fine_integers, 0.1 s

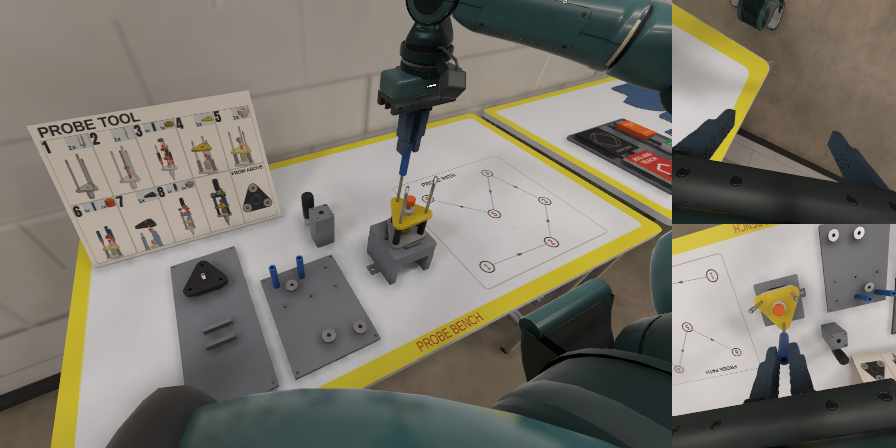R 462 -344 1076, 0 0 -100, 1 100 0, 12. L 278 360 967, 0 -1 -100, -29 96 -1, 110. Base. Head -26 46. Camera 102 -35 1357, 63 -30 -72, -43 -90 0
46247,-34362,107605,155,31407,-5,1224,27791,36050,96734,4606,-31070,81,11000,0,0,0,-4498,7978

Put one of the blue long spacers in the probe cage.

46251,-34383,107033,161,31412,-4,0,27795,36051,96733,4607,-31072,81,11000,0,4,2,-4498,7978
